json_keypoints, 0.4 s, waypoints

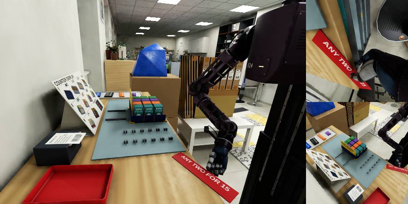R 269 112 1, 59 81 0, 0 0 -100, 9, tips 13 24 105, 13 55 105, 5 36 62, -8 33 56, -18 33 50. Base. Camera 462 544 386, 3 -95 -30, -100 -4 4
{"arm": {"points": [198.7, 15.2, 1.6, 268.8, 112.5, 15.9, 268.9, 112.4, -13.2], "thumb": [13.0, 24.1, 104.8], "index": [12.6, 55.0, 105.4], "middle": [5.4, 36.5, 62.0], "ring": [-8.2, 33.5, 55.6], "little": [-17.8, 32.5, 50.3]}, "base": [0.0, 0.0, 0.000]}

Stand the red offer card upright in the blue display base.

{"arm": {"points": [199.2, 15.7, 1.5, 269.4, 113.1, 11.6, 269.4, 113.0, -9.1], "thumb": [13.0, 30.1, 104.8], "index": [13.7, 50.0, 105.4], "middle": [5.2, 36.6, 61.5], "ring": [-8.2, 33.5, 55.7], "little": [-17.9, 32.8, 49.7]}, "base": [0.0, -0.1, 0.000]}
